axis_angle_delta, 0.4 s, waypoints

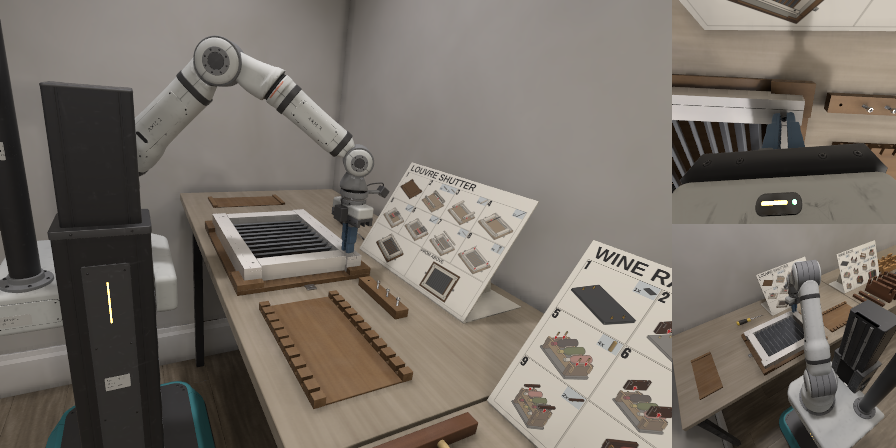R -178 -536 69, 1 0 -100, -99 -13 -1, 8. Base. Camera -984 -59 445, 83 -45 -32, -45 -89 9

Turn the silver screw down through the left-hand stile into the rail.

position: 0.0 0.0 0.0; rotation: 0.01 0.01 -1.00 34.3; gripper: 0.5
base: 0.0 0.0 0.0
